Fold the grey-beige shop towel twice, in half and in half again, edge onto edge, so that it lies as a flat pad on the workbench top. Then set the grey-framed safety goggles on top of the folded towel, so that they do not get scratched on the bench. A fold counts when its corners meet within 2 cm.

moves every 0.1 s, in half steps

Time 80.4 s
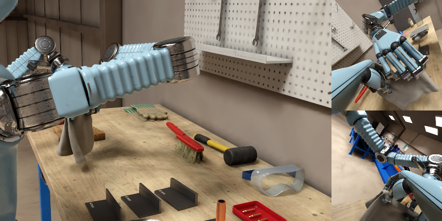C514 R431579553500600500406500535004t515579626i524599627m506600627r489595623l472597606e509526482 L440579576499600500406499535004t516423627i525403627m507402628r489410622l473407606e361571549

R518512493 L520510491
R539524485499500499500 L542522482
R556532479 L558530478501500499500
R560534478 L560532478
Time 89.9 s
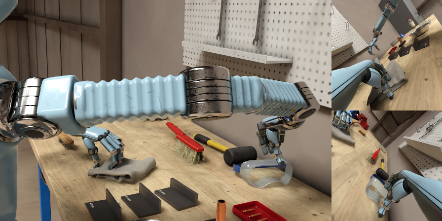C514 R578593519520598503485500599072t516545628i525633628m506633627r489634622l472637607e521536436 L457617555517598494408519534038t516438627i525384628m507384627r489383622l472380606e362601529

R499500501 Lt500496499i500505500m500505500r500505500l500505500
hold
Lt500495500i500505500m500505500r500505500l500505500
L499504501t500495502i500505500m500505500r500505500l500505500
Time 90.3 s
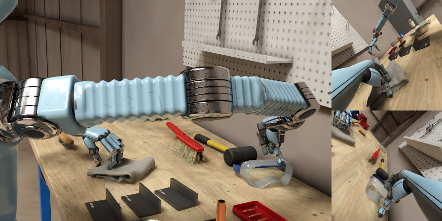C514 R578593519520598503485500599072t516545628i525633628m506633627r489634622l472637607e521536436 L457617555518598494408519534028t516433627i525388628m507388627r489388622l472386606e362601529

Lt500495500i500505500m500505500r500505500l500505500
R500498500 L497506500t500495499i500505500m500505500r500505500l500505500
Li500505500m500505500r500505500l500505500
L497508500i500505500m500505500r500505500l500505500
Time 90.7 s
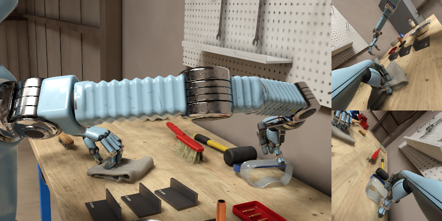C514 R578593519520598503485500599072t516545628i525633628m506633627r489634622l472637607e521536436 L457617555518598494408519534018t516427627i525392627m507392627r489393623l472392606e362601529

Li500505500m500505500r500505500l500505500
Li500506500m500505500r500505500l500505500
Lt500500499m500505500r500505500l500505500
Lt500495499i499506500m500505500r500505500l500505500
